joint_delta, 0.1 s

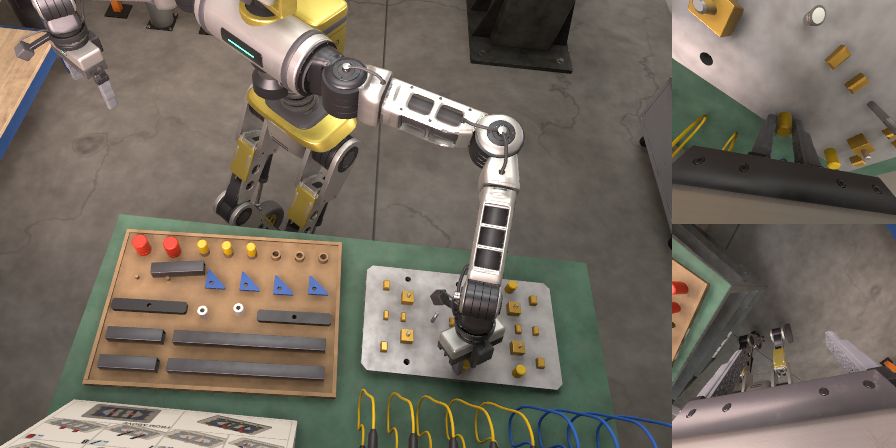R joints 83 53 -57 123 -78 115 -109, 343 -213 226, 0 0 -100, 0 -100 0, 110. L joints 86 111 -103 83 -97 62 -138, 219 704 39, 11 23 -97, -92 40 0, 24. Torso joints 406. Base. Camera 639 666 1032, -42 -31 -85, -66 75 6

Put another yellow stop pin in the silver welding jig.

L501500499499503499498510 B500500500
